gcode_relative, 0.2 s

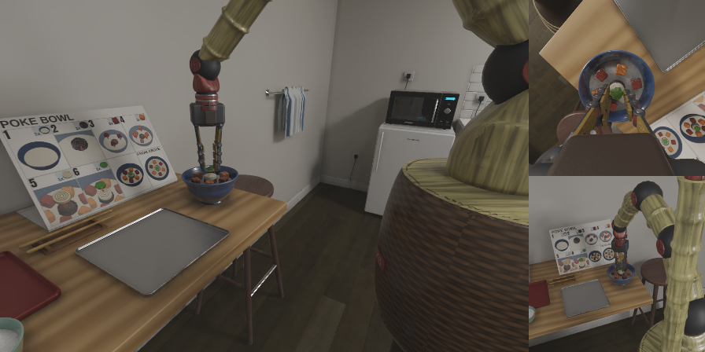R 655 -256 984, 0 1 -100, 87 49 1, 27. Base. Camera 391 498 1242, 12 -93 -35, -99 -13 2

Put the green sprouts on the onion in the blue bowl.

G91 G1 X1.7 Y-0.1 Z-7.9 A0.0 B0.0 C0.0 S25.3
